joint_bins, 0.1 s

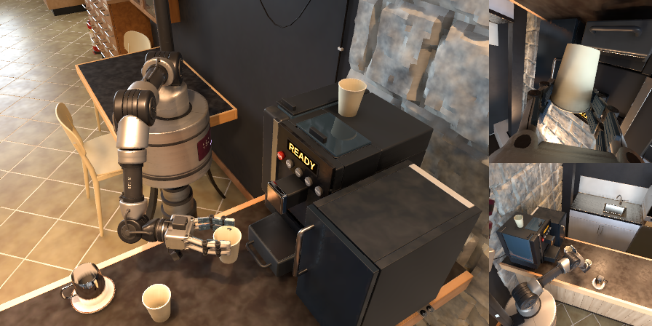R joints 78 76 74 -86 -88 30, 397 -501 205, 99 13 0, -13 99 0, 65. Torso joints 215. Camera 630 -1165 1027, -20 75 -63, 97 25 -1

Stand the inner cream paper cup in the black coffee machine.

126 131 120 122 124 133 138 128
